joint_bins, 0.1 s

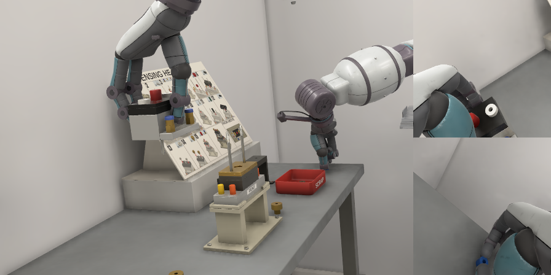R joints 133 33 -108 87 70 -103 127, 838 -229 4, -8 -3 -100, 25 -97 1, 3, tips 24 39 133, 27 72 135, 9 54 92. L joints 15 113 32 96 95 -63 31, 749 540 306, 1 0 -100, -99 -17 -1, 44, tips 21 -25 153, 29 -89 154, 6 -90 154. Torso joints 279. Camera 199 1113 404, 61 -77 -18, -79 -60 -11

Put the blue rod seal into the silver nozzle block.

128 128 128 128 128 128 128 0 128 128 128 128 128 128 128 128 128 128 128 128 128 128 128 128 63 128 128 128 128 128 128 128 128 128 128
